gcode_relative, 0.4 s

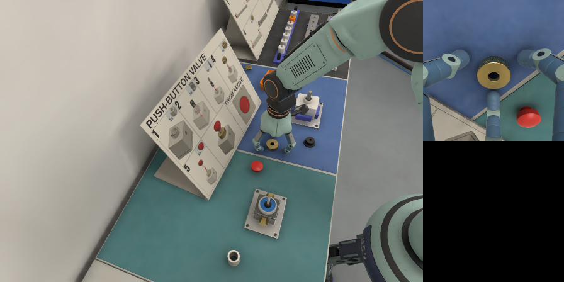R 300 -301 16, 0 0 -100, 5 100 0, 62, tips 0 -39 147, 34 19 147, -34 19 147. Base. Camera 391 218 723, 12 -59 -80, -99 -9 -8

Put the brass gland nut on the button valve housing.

G91 G1 X0.0 Y0.0 Z0.0 A0.0 B0.0 C0.0 S36.8
M100 (thumb) 0.0 13.6 0.2
M100 (index) -11.3 -6.4 0.3
M100 (middle) 11.7 -6.0 0.5
